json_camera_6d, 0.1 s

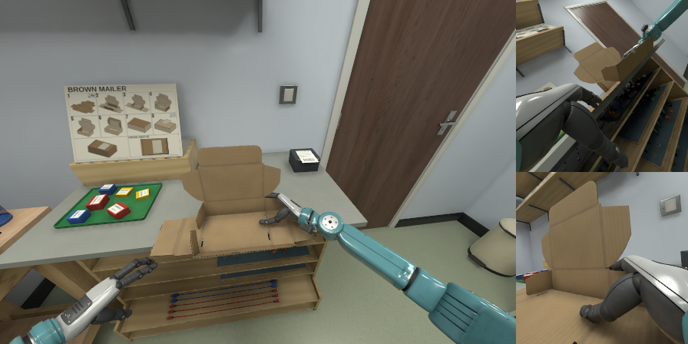R 13 137 597, -88 38 31, -19 -85 49, 59, tips 24 11 125, 21 86 126, 4 84 125. L -302 297 438, 29 35 89, -37 90 -23, 96, tips 15 12 123, 21 -106 124, 4 -107 126. Base. Head -7 34. Camera 1351, 0 -83 -56
{"right": {"position": [0.013, 0.137, 0.597], "rotation": [-0.443, -0.367, -0.818, -0.195, -0.851, 0.488], "gripper": 0.059, "thumb": [0.024, 0.011, 0.125], "index": [0.021, 0.086, 0.126], "middle": [0.004, 0.084, 0.125]}, "left": {"position": [-0.302, 0.297, 0.438], "rotation": [0.881, 0.265, -0.392, -0.374, 0.897, -0.235], "gripper": 0.096, "thumb": [0.015, 0.012, 0.123], "index": [0.021, -0.106, 0.124], "middle": [0.004, -0.107, 0.126]}, "base": [0.000, 0.000, 0.000], "head": [-0.128, 0.595]}

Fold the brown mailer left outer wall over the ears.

{"right": {"position": [0.011, 0.150, 0.603], "rotation": [-0.458, -0.348, -0.818, -0.213, -0.851, 0.481], "gripper": 0.065, "thumb": [-0.005, 0.004, 0.121], "index": [0.021, 0.083, 0.125], "middle": [0.004, 0.085, 0.125]}, "left": {"position": [-0.306, 0.324, 0.464], "rotation": [0.882, 0.264, -0.390, -0.347, 0.925, -0.158], "gripper": 0.096, "thumb": [0.016, 0.012, 0.123], "index": [0.022, -0.106, 0.124], "middle": [0.004, -0.107, 0.125]}, "base": [0.000, 0.000, 0.000], "head": [-0.127, 0.595]}
